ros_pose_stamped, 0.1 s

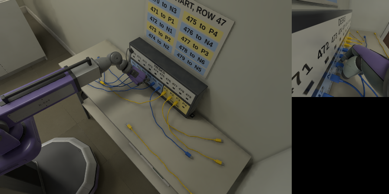R 770 -1 83, 59 11 -80, 20 -98 1, 0, tips 11 41 120, 15 64 123, 7 33 70, -8 28 65, -17 31 57. Base. Camera 379 -552 873, 33 46 -82, 85 -52 5
pose: {position: {x: 0.7698, y: -0.0009, z: 0.0834}, orientation: {x: -0.945, y: -0.096, z: -0.313, w: 0.028}}
gripper: {position: 0.0000}
thumb: {thumb_x: 0.0113, thumb_y: 0.0412, thumb_z: 0.1195}
index: {index_x: 0.0153, index_y: 0.0644, index_z: 0.1225}
middle: {middle_x: 0.0069, middle_y: 0.0328, middle_z: 0.0701}
ring: {ring_x: -0.0077, ring_y: 0.0283, ring_z: 0.0646}
little: {little_x: -0.0169, little_y: 0.0305, little_z: 0.0567}
base: {forward: 0.0000, left: 0.0000, turn_left: 0.000}

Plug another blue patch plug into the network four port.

pose: {position: {x: 0.7742, y: 0.0018, z: 0.0816}, orientation: {x: -0.943, y: -0.101, z: -0.314, w: 0.031}}
thumb: {thumb_x: 0.0194, thumb_y: 0.0674, thumb_z: 0.1055}
index: {index_x: 0.0228, index_y: 0.0280, index_z: 0.1071}
middle: {middle_x: 0.0068, middle_y: 0.0329, middle_z: 0.0699}
ring: {ring_x: -0.0079, ring_y: 0.0286, ring_z: 0.0639}
little: {little_x: -0.0166, little_y: 0.0308, little_z: 0.0575}
base: {forward: 0.0000, left: -0.0001, turn_left: 0.000}
